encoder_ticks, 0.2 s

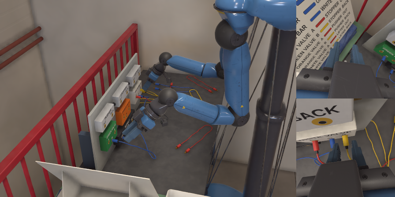R joints 5 0 100 4 -68 -6, 551 -247 178, 53 1 -85, 1 -100 0, 28. L joints 27 -16 136 -1 -72 1, 429 398 332, 65 35 -67, 47 -88 0, 28. Torso joints 831. Base. Camera 32 1381 1157, 25 -81 -53, -96 -28 -3
2109,2043,3186,2089,1279,1978,28,2357,1865,3596,2036,1225,2059,28,831,0,0,2048

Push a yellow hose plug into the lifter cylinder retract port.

2076,1998,3276,2084,1250,1978,28,2358,1865,3596,2038,1225,2058,28,831,0,0,2048
